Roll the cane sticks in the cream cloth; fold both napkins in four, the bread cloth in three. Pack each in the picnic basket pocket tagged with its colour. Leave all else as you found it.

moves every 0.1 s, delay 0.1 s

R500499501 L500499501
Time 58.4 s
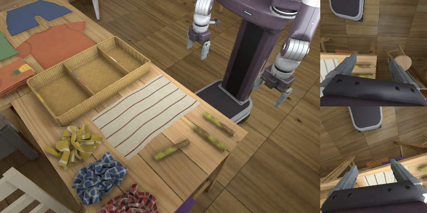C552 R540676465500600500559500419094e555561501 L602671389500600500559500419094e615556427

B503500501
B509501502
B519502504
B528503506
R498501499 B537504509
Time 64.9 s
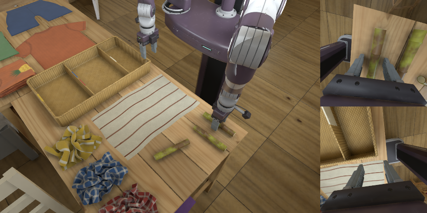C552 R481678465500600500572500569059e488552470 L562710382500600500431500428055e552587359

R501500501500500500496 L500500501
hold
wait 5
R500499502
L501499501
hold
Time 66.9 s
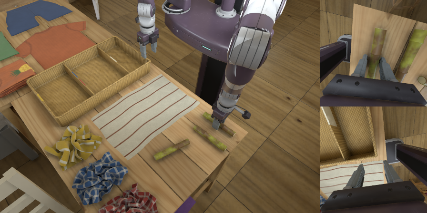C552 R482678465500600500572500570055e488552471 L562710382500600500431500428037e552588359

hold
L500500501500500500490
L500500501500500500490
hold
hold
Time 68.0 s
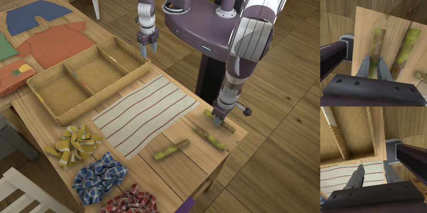C552 R482678465500600500572500569055e488552471 L561704383500600500431500428025e551581361

L479484514500501500500
L471491519
L465496523500501500500
L461498526
L459499527501502501500
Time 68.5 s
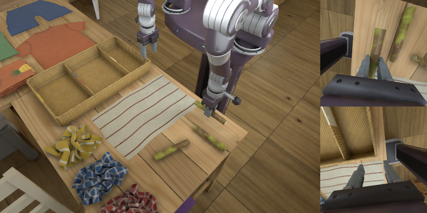C552 R482678465500600500572500569055e489552471 L548697390501600499430500428025e534573377

L459500527
L459500526
L459500526501501501500
L459500526
L459500525501502500500
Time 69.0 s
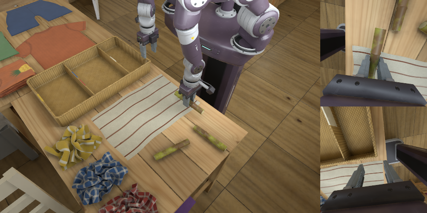C552 R481678465500600500572500570055e489552471 L526697404501600499429500430025e518571401

L459500525
L461501525501501501500
L466504522500501501500
L474508517500501501500e488510516
L482513512e488514511
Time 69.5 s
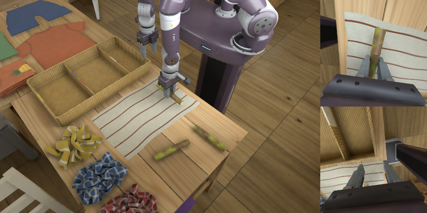C552 R481678465500600500572500570055e488552471 L505699417501600500427501432025e512572417

L489517507e490518507
L495518503e493519503
R502499500 L498517501e497518502
L500513501e499514501
L501508500e500509500
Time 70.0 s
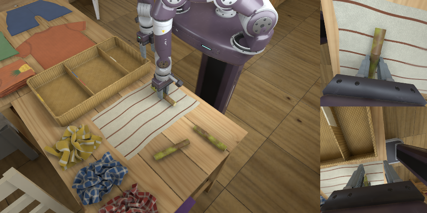C552 R481678465500600500572500570055e489552471 L499707420501600500427500432025e507581421

L501504500
L501503500
hold
hold
hold
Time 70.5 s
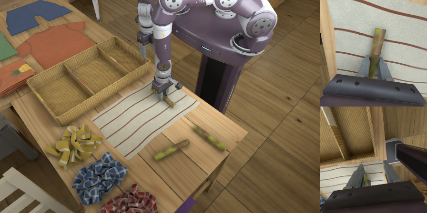C552 R481678465500600500572500570055e488552471 L499710421500600500427500432025e507583421

hold
L501499500
L501499500500500500505
hold
L501500500500500500514
hold
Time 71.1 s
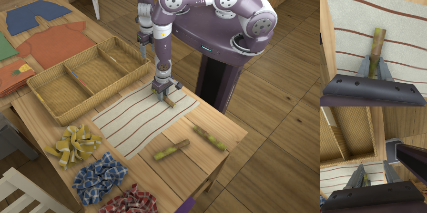C552 R481678465500600500572500570055e488552471 L499710421500600500427500432025e507583421

L501499500500500500487
hold
hold
hold
L501499500500501500507
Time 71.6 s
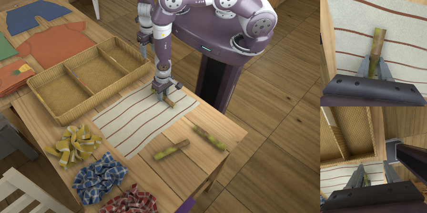C552 R481678465500600500572500570055e488552471 L499710421500600500427500432027e507584421

hold
L501499500500500500506
L501497500
L501494500500500500506
L501488500
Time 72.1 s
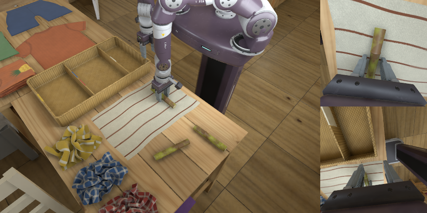C552 R481678465500600500572500570055e488552471 L499710421501600500426500432046e507583421

L502483500500500500503
L506481496
L509481490500499500500
L515484482
L523489476500499500503
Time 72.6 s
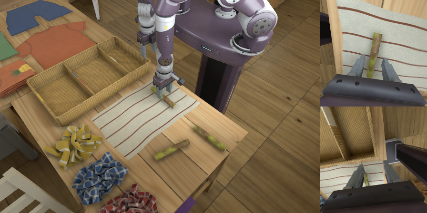C552 R481678465500600500572500570055e488552471 L501701418500600500427500432049e510575419

L529494469500499500500
L532497464500498500500
L534499462
L534499462499499500500
L534499462499498500500
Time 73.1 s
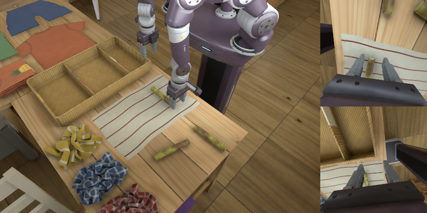C552 R482678465500600500572500570055e488552471 L517698400500600501428501430052e516571402

L535498461499498499505
L535498461499498499500
L535499462499498500497
L534500462
L534500462499499499500
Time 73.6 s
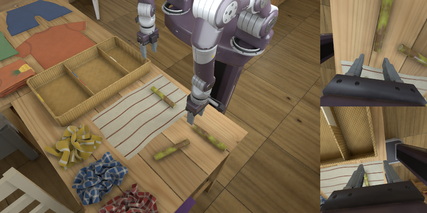C552 R482678465500600500572500570055e488552471 L536698380499600501431500428054e531571378

L530501467499498499500
L525504472
L518508480
L511512488
L505516494
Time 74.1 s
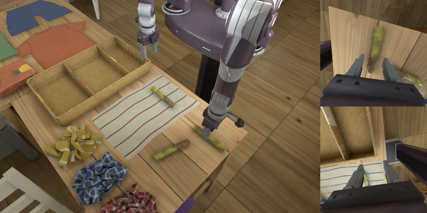C552 R482678465500600500572500569055e488552471 L549700365500600501432500427054e548572364

L502518498
L501517501
L500514501
L500509501
L500505501
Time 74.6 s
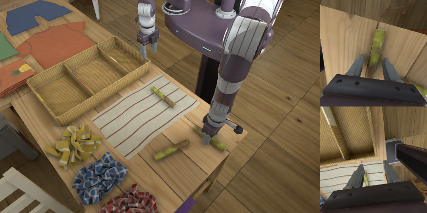C552 R482678465500600500572500570055e488552471 L550709364500600500432500427054e548582360

L501503501
hold
hold
hold
L500499500500500500495
hold
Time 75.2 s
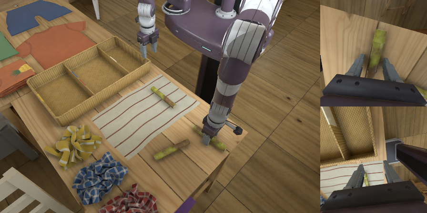C552 R482678465500600500572500570055e488552471 L550710364500600500432500427054e547583360

L500499501
hold
L501499501500500500489
hold
hold
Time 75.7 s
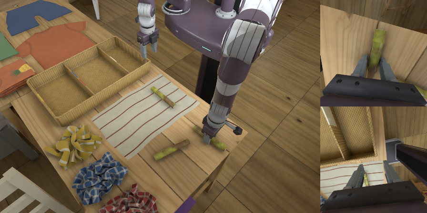C552 R482678465500600500572500570055e488552471 L550710364500600500432500427038e547583360

hold
L500499501500500500488
hold
hold
hold
L500499501499500500492
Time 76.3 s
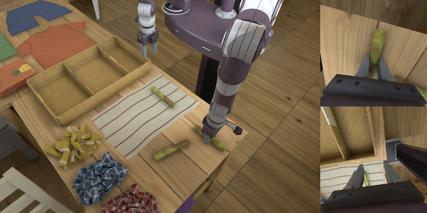C552 R482678465500600500572500570055e488552471 L550710364500600500432501427027e547583360

hold
L501499501500500500500
hold
hold
L500499500
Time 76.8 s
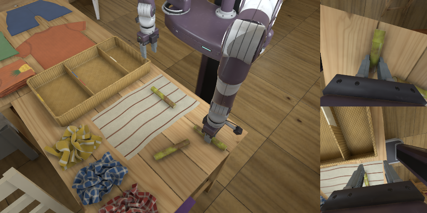C552 R482678465500600500572500570055e488552471 L550710364501600500432500427025e547583360

hold
hold
hold
L500495501
L500491501
L500484502
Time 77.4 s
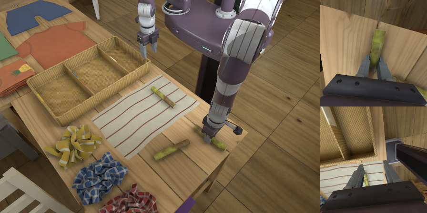C552 R482678465500600500572500570055e488552471 L550710364501600500432500427025e547583360

L499479504
L493477507
L487479511e488480512
L480484518500501500500
L473491523
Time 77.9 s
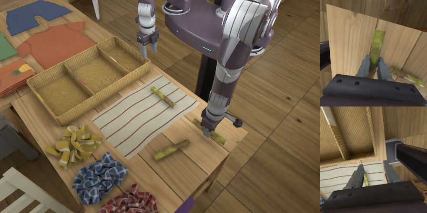C552 R482678465500600500572500569055e488552471 L547700367501600500432500427025e545573365

L468496528
L465498532501502501500
L464499533
L463500533501502501500
L464500533
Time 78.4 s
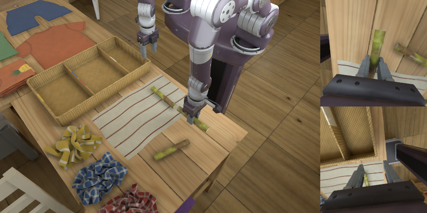C552 R482678465500600500572500569055e489552471 L529697381501600499430500428025e528570381

L465500533500502500500
L465499533
L464499533501502501500
L464499532
L464499530
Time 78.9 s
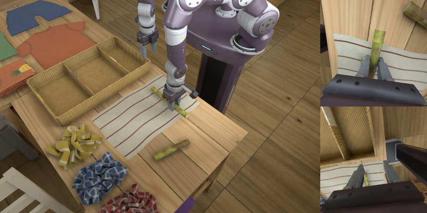C552 R481678465500600500572500570055e489552471 L510698399501600499428500430025e515571401

L466502526500501500500
L471506522500502500500
L480512517
L489517511
L494518505500500501500
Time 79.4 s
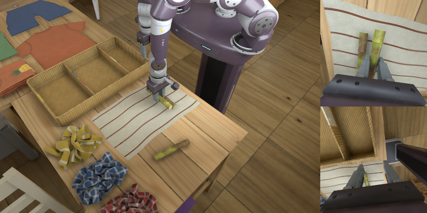C552 R481678465500600500572500570055e489552471 L494701412501600500427501432025e508575413

L498517502
L500514501
L501510501
L501505500
L501502500
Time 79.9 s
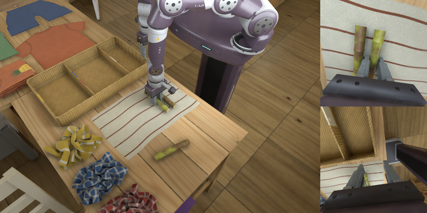C552 R481678465500600500572500570055e489552471 L492710413501600500427501432025e505584414

hold
hold
hold
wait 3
L502500499
hold
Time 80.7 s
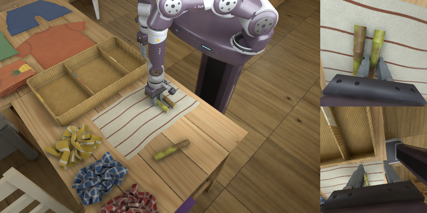C552 R481678465500600500572500570055e488552471 L492710413501600500427500432025e505584414

L502499500
hold
L501500500500500500506
hold
L501500500500500500515
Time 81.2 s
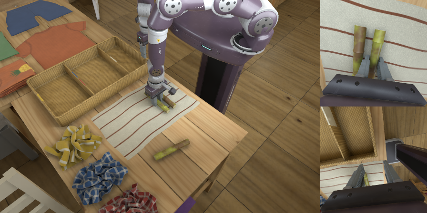C552 R481678465500600500572500570055e488552471 L492710413500600500427500432025e505584414

hold
L501500500500500500506
L501499500
L501496500
L501491500
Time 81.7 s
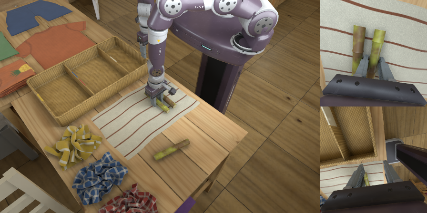C552 R481678465500600500572500570055e488552471 L492710413501600500427501432031e505584414

L501486500500500500504
L502483500
L503484501500500500515
L504489503
L506495504500500500517
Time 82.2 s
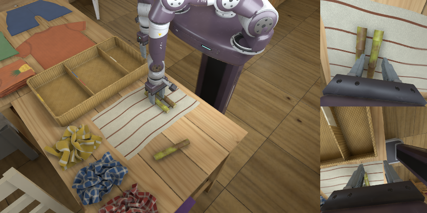C552 R481678465500600500572500570055e488552471 L492704413500600500427500432050e507578414

L506498505
L507499506500500500514
L507500505
L506503505500500500503
L504508503
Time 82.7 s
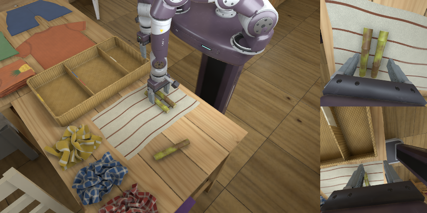C552 R481678465500600500572500570055e488552471 L495702416500600500427500432081e508576416

L503513502
L501514500
L501513500
L501507500
L502502500500500500503
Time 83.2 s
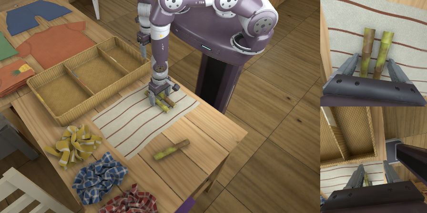C552 R481678465500600500572500570055e489552471 L496709416501600500427500432084e506582417

hold
L501499500500500500491
hold
hold
hold
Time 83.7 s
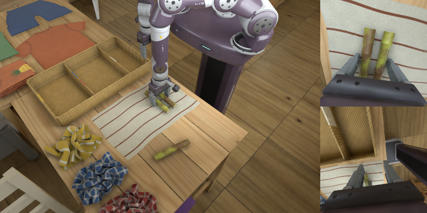C552 R481678465500600500572500570055e488552471 L496710416501600500427501432078e506583417

L501500500500500500495
hold
hold
L501499500500500501495
hold
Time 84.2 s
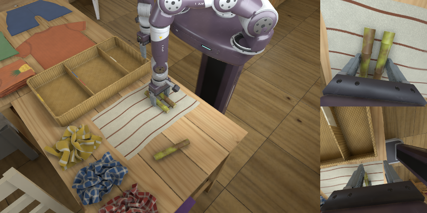C552 R481678465500600500572500570055e488552471 L496710416501600500427501432073e506583417

hold
hold
L501499500500500500496
hold
L501499500500500500495
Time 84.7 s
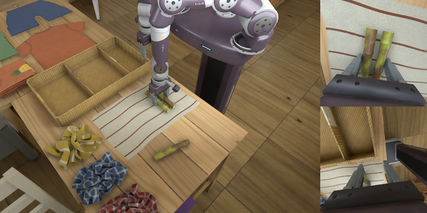C552 R481678465500600500572500570055e488552471 L496710416500600500427500432064e506583417

hold
L501499500500500500496
hold
L501500500500500500496
hold
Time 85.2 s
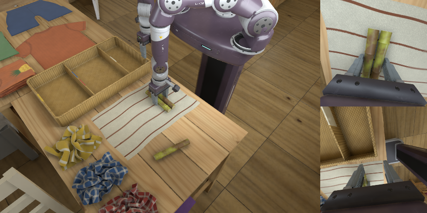C552 R481678465500600500572500570055e488552471 L496710416501600500427500432055e506583417

hold
hold
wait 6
L501499500500500500503
hold
L501500500500500500506
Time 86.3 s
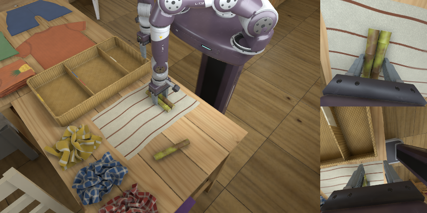C552 R481678465500600500572500570055e488552471 L496709416501600500427500432056e506583417

hold
L501498500500500500504
L501494500
L501489500
L502484500
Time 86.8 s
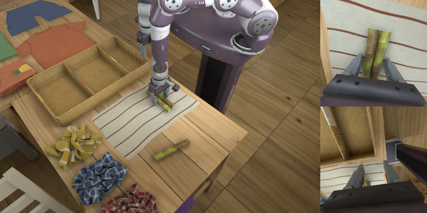C552 R481678465500600500572500570055e488552471 L496708416501600500427501432064e506582417

L502481497500498500500
L502481492500496500500
L503484486500492500500
L505489480500489500500
L506494475500486500500
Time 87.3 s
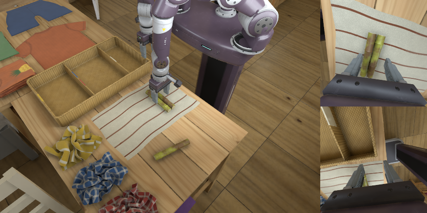C552 R481678465500600500572500570055e488552471 L497699412500600500433500426064e509574414

L507498472500484500500
L507499471499483500503
L506498470499483500500
L506498470500483500496
L506498470500483500500
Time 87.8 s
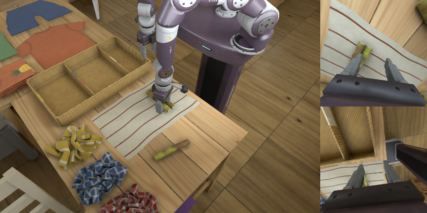C552 R481678465500600500572500570055e488552471 L500698397500600500458500409067e512572402

L506498470499483500500
L505498470499483500500
L505498470500483500500
L506498470500483500500
L507499470499483500497
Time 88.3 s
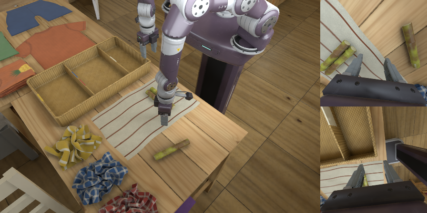C552 R481678465500600500572500570055e488552471 L503698381500600501489501401062e517573390

L507499470499483500507
L506498471499483500500
L506497471499483500500
L506498470499483500500
L506498470500483500500
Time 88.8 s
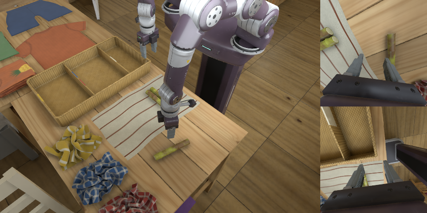C552 R482678465500600500572500570055e489552471 L506697365500600500521500402059e523573379

L506499472500484500497
L506501475499485500507
L504505480499488500500
L503509486499492500500
L502514492500496500500
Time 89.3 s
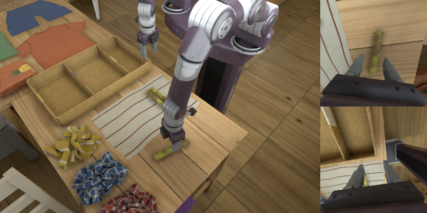C552 R482678465500600500572500569055e489552471 L509699351500600500546500411056e528577371

L501517497
L501517500
L501516501499500500500
L501513501
L500508500
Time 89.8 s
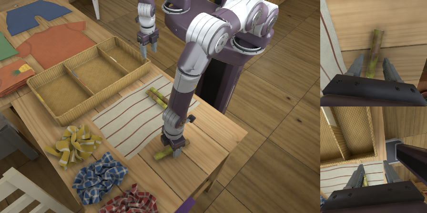C552 R482678465500600500572500570055e489552471 L509708350501600500548500412056e527585368

L501504500
L501501501
hold
hold
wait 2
L500499500500500500494
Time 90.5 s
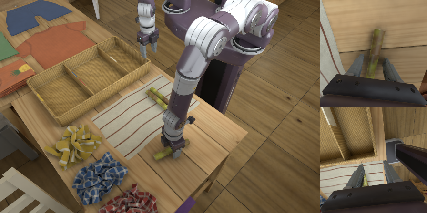C552 R482678465500600500572500570055e489552471 L509710350501600500548500412056e527587368

hold
hold
hold
L501499501500500500488
hold
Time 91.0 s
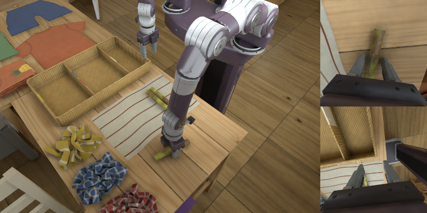C552 R482678465500600500572500570055e489552471 L509710350501600500548500412038e527587368

L501499500500500500488
hold
hold
hold
L500499501500500501492
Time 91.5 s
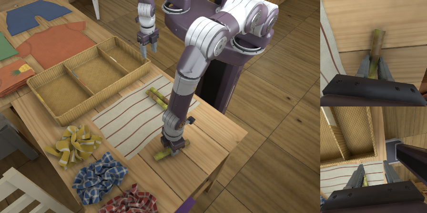C552 R482678465500600500572500570055e489552471 L509710349501600500548500412027e527587368

hold
hold
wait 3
L500500501
hold
hold
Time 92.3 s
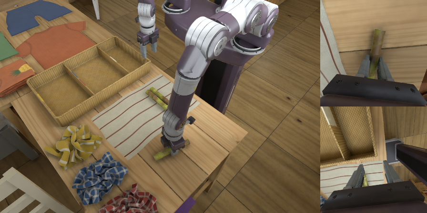C552 R482678465500600500572500570055e489552471 L509710350500600500548500412025e527587368

hold
L500496501
L500491502
L500483503
L500478504
L500475506500501499500
